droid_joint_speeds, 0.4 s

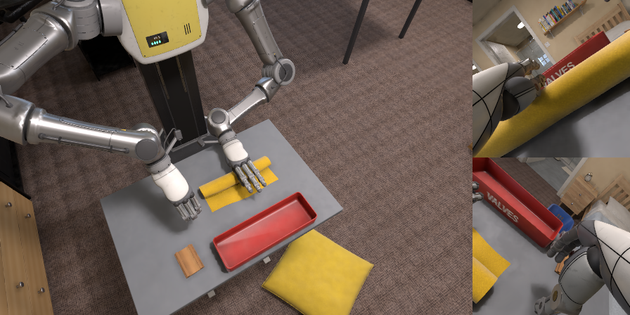R joints 89 61 -102 112 -131 49 -98, 594 -184 103, 0 0 -100, 99 14 0, 68, tips 12 9 134, 25 93 135, 7 93 135, -11 94 132. L joints 26 23 -73 101 -42 -76 92, 573 15 -4, 57 0 -82, -82 0 -57, 38, tips 31 -106 99, 29 -155 104, 5 -165 110, -19 -157 105. Torso joints 709. Base. Camera 990 -198 891, -49 23 -84, 48 88 -4

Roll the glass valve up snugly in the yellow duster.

[0.00, 0.00, 0.00, 0.00, 0.00, 0.00, 0.00, 0.34, 0.000, 0.000, 0.000, 0.000, 0.000, 0.000, 0.000, 0.000, 0.000, 0.000, 0.000, 0.000, 0.18, -0.03, 0.10, -0.27, 0.16, 0.21, 0.04, 0.60, 0.000, 0.005, 0.004, 0.000, 0.000, 0.000, 0.000, 0.000, 0.000, 0.000, 0.000, 0.000, -0.001, 0.000, 0.000, 0.000]
